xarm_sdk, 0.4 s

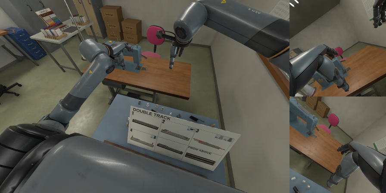R 606 10 438, 0 0 -100, 100 0 0, 96, tips 17 -13 122, 29 106 123, 6 107 125, -18 107 121. L 579 266 416, 43 -14 -89, -90 4 -44, 96, tips 17 13 122, 29 -106 123, 6 -107 125, -13 -40 66. Base. Camera 120 21 743, 56 17 -81, 29 -96 0
right.set_servo_cartesian([606.5, 9.8, 438.1, -180.0, 0.0, 90.0])
right.set_gripper_position(850)
right.move_thumb(16.9, -12.6, 122.0)
right.move_index(29.1, 106.0, 123.5)
right.move_middle(5.6, 106.9, 124.6)
right.move_ring(-18.0, 106.8, 121.1)
left.set_servo_cartesian([578.9, 266.3, 415.9, -154.0, -6.3, -95.5])
left.set_gripper_position(850)
left.move_thumb(16.9, 12.9, 121.9)
left.move_index(29.1, -106.1, 123.5)
left.move_middle(5.6, -107.0, 124.6)
left.move_ring(-13.1, -39.9, 66.4)
base.move(0.0, 0.0, 0.0)

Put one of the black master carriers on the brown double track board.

right.set_servo_cartesian([606.4, 9.9, 438.2, -180.0, 0.0, 90.0])
right.move_thumb(16.8, -12.6, 122.0)
left.set_servo_cartesian([609.6, 204.6, 370.4, -147.4, -13.0, -102.1])
left.move_thumb(16.9, 12.7, 121.9)
left.move_ring(-12.9, -40.0, 66.9)
base.move(0.1, 0.0, 0.0)
